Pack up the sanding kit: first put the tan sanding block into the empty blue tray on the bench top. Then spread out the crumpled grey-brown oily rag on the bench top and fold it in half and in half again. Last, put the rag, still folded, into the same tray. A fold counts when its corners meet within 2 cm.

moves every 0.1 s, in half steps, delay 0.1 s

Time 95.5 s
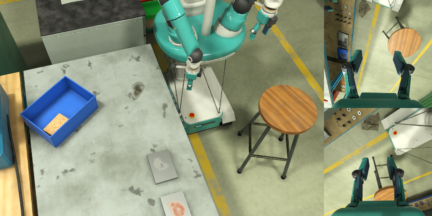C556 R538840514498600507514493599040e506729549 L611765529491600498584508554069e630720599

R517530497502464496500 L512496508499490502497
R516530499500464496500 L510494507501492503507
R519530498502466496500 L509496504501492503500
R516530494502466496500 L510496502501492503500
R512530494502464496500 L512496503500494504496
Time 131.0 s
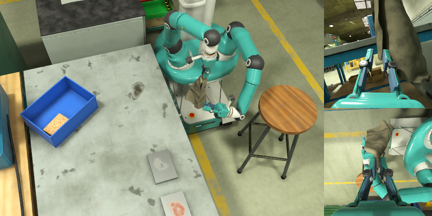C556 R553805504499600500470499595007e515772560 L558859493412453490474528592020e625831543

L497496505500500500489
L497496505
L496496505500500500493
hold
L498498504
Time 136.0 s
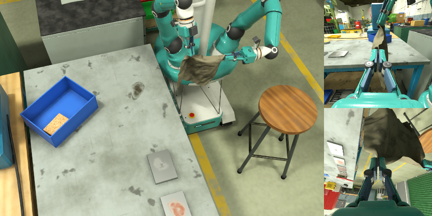C556 R532772507517590461578512561003e499768577 L576787515404489474473506596002e639773599

R469480505491526496500 L472450509505502494500
R469484505491526496500 L469460510507502494500
R469488505491526496500 L469468510508502493500
R467492504491524496500 L465478508507504494500
R462494506492522498500 L459484507507504494500
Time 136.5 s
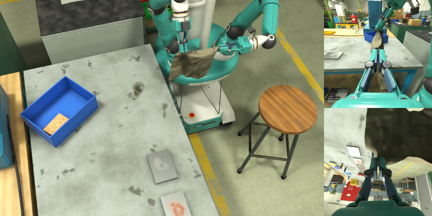C556 R523768508509586450592512538003e494769583 L568776518403497476476502597002e635771602

R449494505496516503500 L447490504506504496500
R438494504498510504500 L435494502504506500500
R433494501499508506500 L431496500505506503500
R433496501499506506500 L430496502506506501500
R432498503499506506500 L435496502506506501500
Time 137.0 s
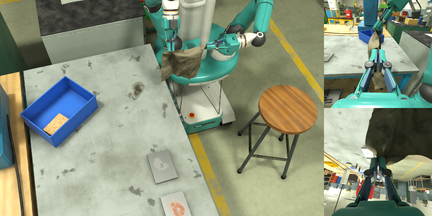C556 R508767509501584445596515525003e489770587 L552774518402501481481496598002e630770598

R429500504499506506500 L437496501505506503500
R429498500499506506500 L437496503504506502500
R431496496499506506500 L437498503504506500500
R433496497499506506500 L433500501504504500500
R433498497499506506500 L430500502504504502500
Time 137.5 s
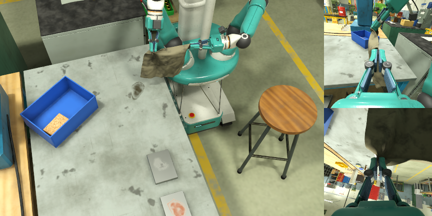C556 R489768509494583445596520520003e488770591 L534774519401501487487492599002e621771592

R432496499499506506500 L432498503505504503500
R434498499499506506500 L437498501505504503500
R442500501500504504500 L444498502504504502500
R450500503500504504500 L452496504502504501500
R462500502 L463496502502502501500
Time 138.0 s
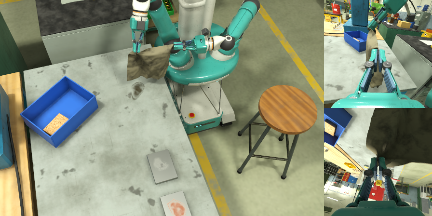C556 R471768508487583445596525515003e489769591 L516774519400500491491487599002e611773586

R475498501499502502500 L474496503502502501500
R487498500 L488498503
hold
L500496500
L500496500
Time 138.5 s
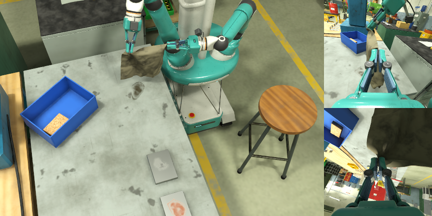C556 R465769508485582445596526514003e490769590 L510774519400500493493486599002e607775584

hold
hold
hold
hold
hold
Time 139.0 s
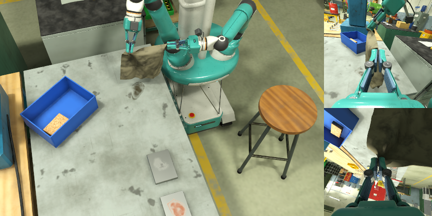C556 R465769508485582445596526513003e490769590 L510774519400500493493486599002e607775584

hold
hold
hold
hold
hold
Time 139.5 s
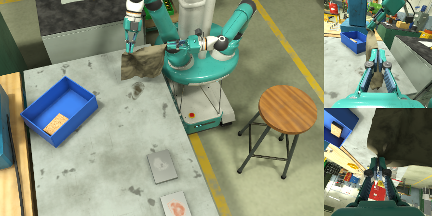C556 R465769508485582445596526513003e490769590 L510774519400500493493486599002e607775584

hold
hold
hold
hold
hold
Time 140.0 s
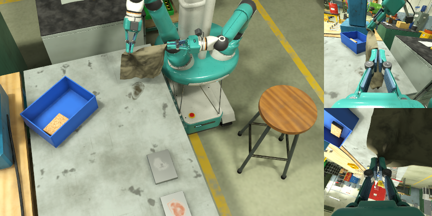C556 R465769508485582445596526513003e490769590 L510774519400500493493486599002e607775584

hold
hold
hold
hold
hold
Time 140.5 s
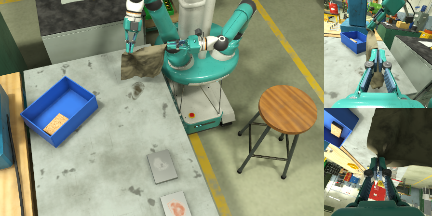C556 R465769508485582445596526513003e490769590 L510774519400500493493486599002e607775584

hold
hold
hold
hold
hold
